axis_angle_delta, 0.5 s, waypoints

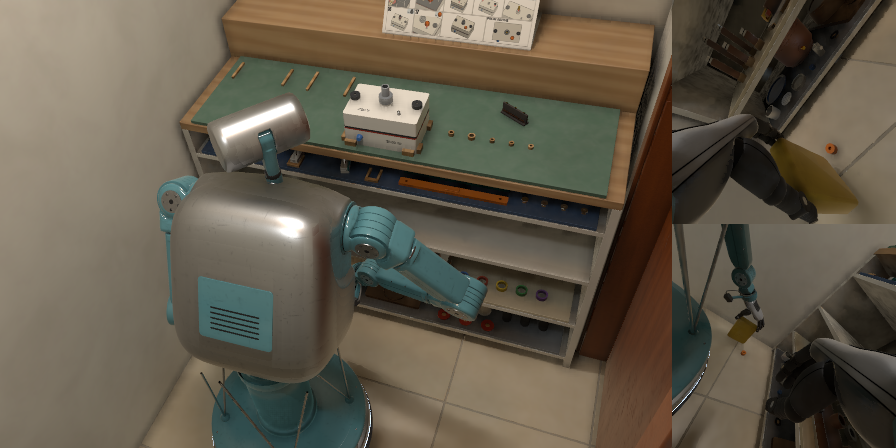R 328 -69 414, 3 9 -100, 34 94 9, 26, tips 15 26 125, 21 67 125, 4 67 125. L 279 318 201, 1 24 -97, -100 0 -1, 96, tips 16 8 124, 21 -105 124, 4 -103 126. Base. Camera -687 -566 1984, 60 28 -74, 32 -94 -10

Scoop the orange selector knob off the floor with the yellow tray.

right gripper: 2.6; thumb: 0.0 0.0 0.0; index: 0.0 0.0 0.0; middle: 0.0 0.0 0.0
left position: 3.9 -0.4 -0.5; rotation: -0.76 -0.30 -0.58 1.5; gripper: 8.1; thumb: 0.0 -2.3 0.3; index: 0.0 1.2 0.2; middle: 0.1 1.5 0.1
base: 0.0 0.0 0.0
